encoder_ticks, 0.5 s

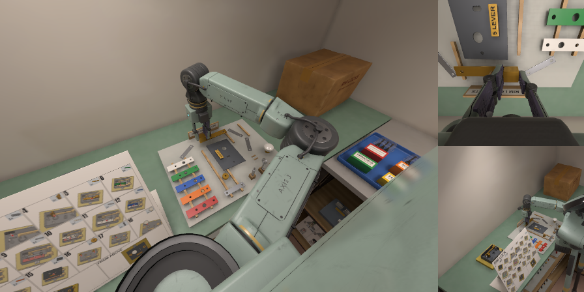R joints 77 96 -82 102 -82 96 25, 680 -217 79, 1 0 -100, 0 100 0, 29. Torso joints 616. Base. Head -30 48. Camera 225 -40 544, 58 -34 -74, -50 -87 0
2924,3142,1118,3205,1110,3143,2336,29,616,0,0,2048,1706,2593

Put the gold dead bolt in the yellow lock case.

2894,3200,1146,3197,1169,3163,2249,19,619,0,0,2048,1707,2593
